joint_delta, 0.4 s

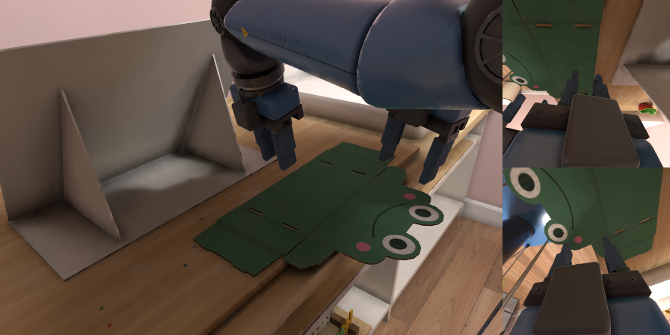R joints -24 -31 126 -7 -88 -37, 263 -164 71, 15 -6 -99, 86 -49 16, 60. L joints -34 19 77 16 -92 96, 449 -108 83, -10 -27 -96, 87 -48 5, 30. Torso joints 746. Base. Camera 277 388 333, 36 -81 -46, -92 -38 -4

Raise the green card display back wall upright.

R270482495468503632500 L475505457526553611500 B500500500
